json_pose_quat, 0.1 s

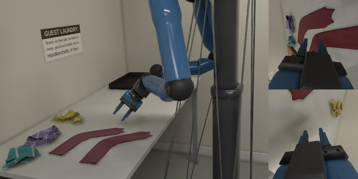R 405 -96 123, 66 13 -74, 73 16 67, 40. L 361 117 124, 65 14 -74, -73 -16 -67, 40. Base. Camera -327 1213 601, 46 -85 -27, -89 -46 -8
{"right": {"position": [0.405, -0.096, 0.123], "rotation": [0.228, 0.588, 0.725, 0.277], "gripper": 0.040}, "left": {"position": [0.361, 0.117, 0.124], "rotation": [0.279, -0.727, 0.586, -0.225], "gripper": 0.040}, "base": [0.000, 0.000, 0.000]}

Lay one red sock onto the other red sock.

{"right": {"position": [0.405, -0.096, 0.124], "rotation": [0.228, 0.588, 0.725, 0.278]}, "left": {"position": [0.360, 0.116, 0.124], "rotation": [0.280, -0.727, 0.586, -0.224]}, "base": [0.001, 0.032, 0.003]}
